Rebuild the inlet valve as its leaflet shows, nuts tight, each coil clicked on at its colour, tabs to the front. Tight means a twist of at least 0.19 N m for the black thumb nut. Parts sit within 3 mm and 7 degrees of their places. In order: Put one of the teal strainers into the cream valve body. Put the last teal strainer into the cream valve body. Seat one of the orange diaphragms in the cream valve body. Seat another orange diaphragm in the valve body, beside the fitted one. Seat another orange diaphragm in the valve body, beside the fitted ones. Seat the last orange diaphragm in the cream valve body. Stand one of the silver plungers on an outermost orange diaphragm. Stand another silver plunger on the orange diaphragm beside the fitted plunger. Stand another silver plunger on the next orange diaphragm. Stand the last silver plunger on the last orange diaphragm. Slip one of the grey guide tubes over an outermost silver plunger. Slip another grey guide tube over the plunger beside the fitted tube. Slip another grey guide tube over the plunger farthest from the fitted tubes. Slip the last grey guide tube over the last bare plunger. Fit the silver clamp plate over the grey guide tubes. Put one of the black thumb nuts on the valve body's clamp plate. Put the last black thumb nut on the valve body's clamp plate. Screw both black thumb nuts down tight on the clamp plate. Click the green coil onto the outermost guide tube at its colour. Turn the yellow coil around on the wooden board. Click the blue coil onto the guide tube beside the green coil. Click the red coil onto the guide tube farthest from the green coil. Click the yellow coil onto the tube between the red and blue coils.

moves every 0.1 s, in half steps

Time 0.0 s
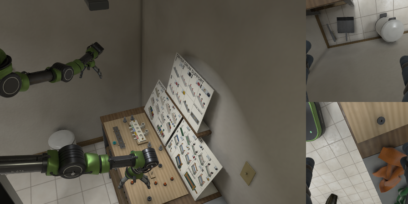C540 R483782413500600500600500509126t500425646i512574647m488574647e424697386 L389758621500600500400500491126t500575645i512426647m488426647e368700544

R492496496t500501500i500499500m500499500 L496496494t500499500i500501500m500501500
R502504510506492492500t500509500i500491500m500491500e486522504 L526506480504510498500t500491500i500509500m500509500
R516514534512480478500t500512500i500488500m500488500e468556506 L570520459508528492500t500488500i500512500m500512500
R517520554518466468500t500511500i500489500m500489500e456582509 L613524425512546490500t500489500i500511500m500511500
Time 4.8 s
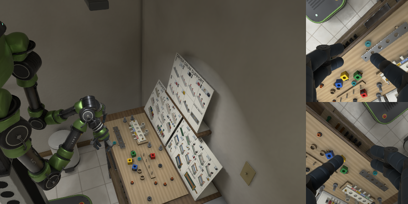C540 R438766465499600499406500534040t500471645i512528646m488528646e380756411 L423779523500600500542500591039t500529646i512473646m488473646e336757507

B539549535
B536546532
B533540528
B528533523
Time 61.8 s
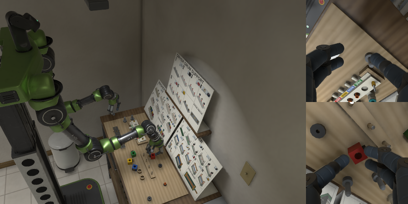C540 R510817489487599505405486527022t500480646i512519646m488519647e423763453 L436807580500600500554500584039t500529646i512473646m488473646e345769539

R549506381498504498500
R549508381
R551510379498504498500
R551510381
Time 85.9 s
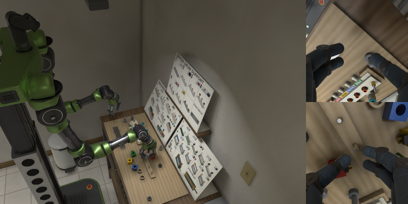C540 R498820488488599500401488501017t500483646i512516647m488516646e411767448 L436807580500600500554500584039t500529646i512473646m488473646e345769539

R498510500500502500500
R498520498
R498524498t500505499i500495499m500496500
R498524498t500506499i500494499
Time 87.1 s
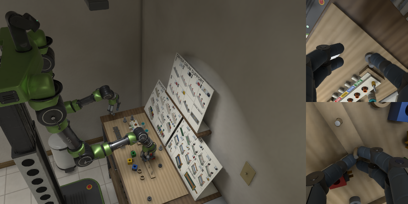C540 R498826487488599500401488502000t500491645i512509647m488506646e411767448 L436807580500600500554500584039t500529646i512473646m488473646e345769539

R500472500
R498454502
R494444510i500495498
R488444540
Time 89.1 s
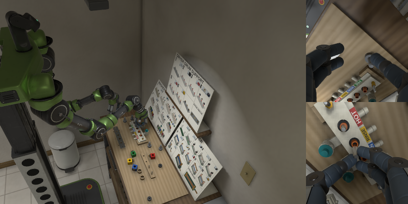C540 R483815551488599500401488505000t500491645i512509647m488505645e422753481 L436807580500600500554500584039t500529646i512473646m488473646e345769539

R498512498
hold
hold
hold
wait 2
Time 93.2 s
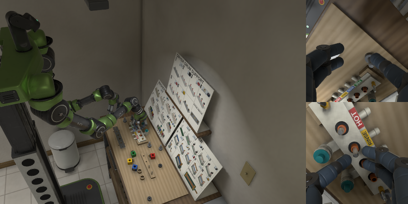C540 R482819551492600496400492505015t500483645i512516646m488516646e422753483 L436807580500600500554500584039t500529646i512473646m488473646e345769539

R500454496
R500444488
R506454464
R515472438
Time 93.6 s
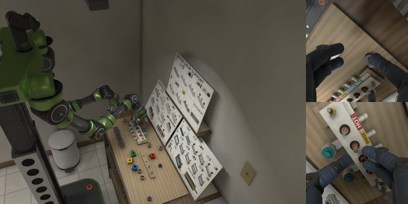C540 R483811548492600496400492505016t500483645i512516646m488516646e421754481 L436807580501600499554500584039t500529646i512473646m488473646e345769539

R525494404502502502500
R533508382502504502500
R538514370502504502500
R538516368502504502500
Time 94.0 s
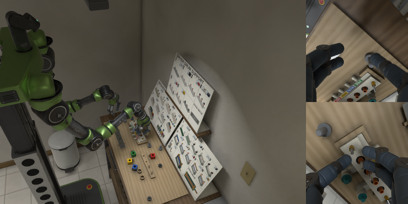C540 R489812528491600497401491507016t500483645i512516646m488516646e419760469 L436807580500600500554500584039t500529646i512473646m488473646e345769539

R536514366502504502500
R534512366502504502500
R534510364502504502500
R534510364502504502500
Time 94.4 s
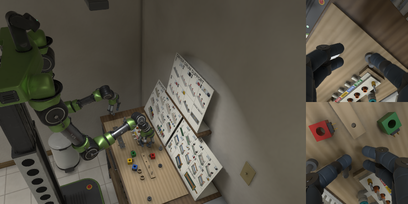C540 R496814504489599499401489509016t500483645i512516646m488516646e416764456 L436807580501600500554500584039t500529646i512473646m488473646e345769539

R534510364502504500500
R534512368502504500500
R529518380502504500500
R523520400
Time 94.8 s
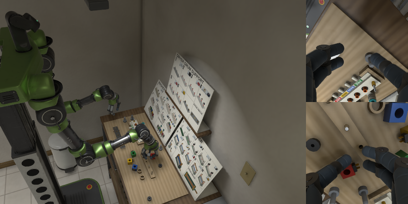C540 R502817482488599501401488511016t500483645i512516646m488516646e413766448 L436807580500600500554500584039t500529646i512473646m488473646e345769539

R515524434500502500500
R508524464
R502518486
hold
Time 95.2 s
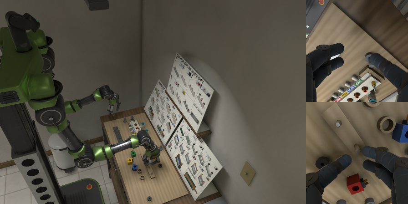C540 R504821475488599501401488512016t500483645i512516646m488516646e412767446 L436807580500600500554500584039t500529646i512473646m488473646e345769539

hold
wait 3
R498498502
hold
hold
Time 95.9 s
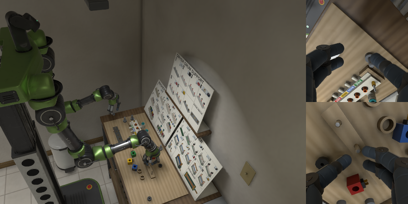C540 R504821475488599501401488512016t500483645i512516646m488516646e412767446 L436807580500600500554500584039t500529646i512473646m488473646e345769539

R498500500
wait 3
R496502500
R496508500
R496518502
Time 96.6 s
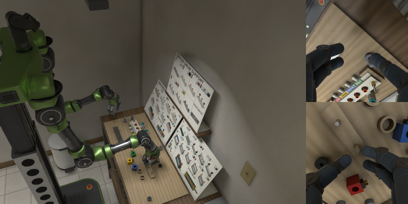C540 R503822476488599501401488512016t500483645i512516646m488516646e412767446 L436807580500600500554500584039t500529646i512473646m488473646e345769539

R496524502502500502500t500504500i500496500m500497500
R498522502t500505500i500495500m500496500
R498516500t500505500
R498508500t500505500i500495500m500496500
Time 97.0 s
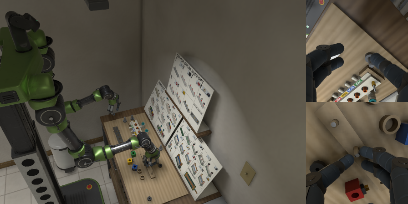C540 R503826476487599502402487512008t500488645i512512647m488513646e412767446 L436807580500600500554500584039t500529646i512473646m488473646e345769539

Rt500505500i500495500m500496500
Rt500505500i500495500m500496500
Rt500501500i500499500m500496500
Rt500499500m500496501
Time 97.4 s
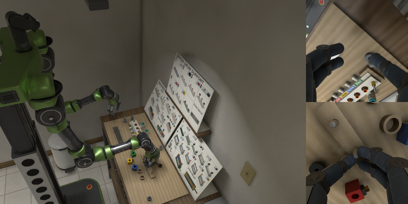C540 R503826476487599502402487512000t500491646i512509647m488508646e412767446 L436807580500600500554500584039t500529646i512473646m488473646e345769539

R498498498t500501499i500498499m500498500
R498488498t500505498i500496498m500499499
R496472498
R498454502i500496499
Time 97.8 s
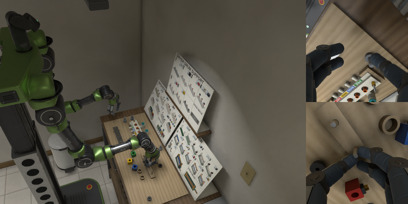C540 R503824476487599502402487512000t500492645i512509647m488506646e412767446 L436807580500600500554500584039t500529646i512473646m488473646e345769539

R496442510
R490444536
R481454566
R473468596
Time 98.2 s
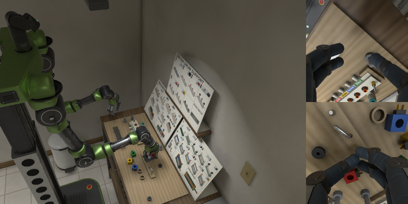C540 R501815481488599502402487512000t500495644i512506646m488506646e413766447 L436807580500600500554500584039t500529646i512473646m488473646e345769539

R469476616
R465482626500502500500
R463482628
R463482628
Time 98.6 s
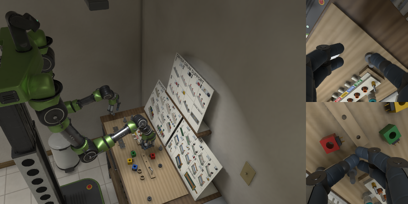C540 R497812500488599502402488513000t500495644i512506646m488506646e415765454 L436807580500600500554500584039t500529646i512473646m488473646e345769539

R463480626500500500500
R465480624
R467478622
R465480622
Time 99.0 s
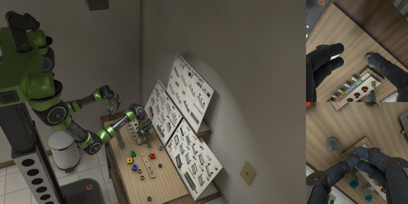C540 R490808525488599501402488513000t500495644i512506646m488506646e419761465 L436807580500600500554500584039t500529646i512473646m488473646e345769539

R465482620
R463484622
R463488622
R465498610
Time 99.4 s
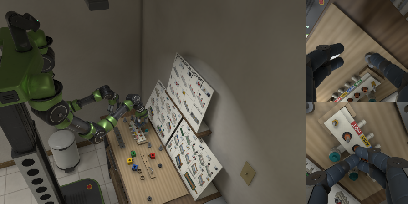C540 R483806547488599501402488513000t500495644i512506646m488506646e422755479 L436807580500600500554500584039t500529646i512473646m488473646e345769539

R471510590
R481530556
R492546526
R498550506
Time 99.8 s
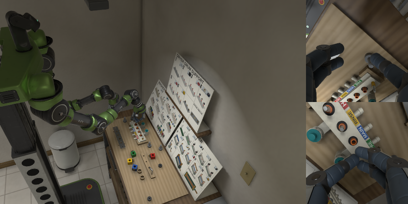C540 R480810559488599501402488513000t500495644i512506646m488506646e423749488 L436807580501600500554500584039t500529646i512473646m488473646e345769539

R500542498
R500524498
hold
hold
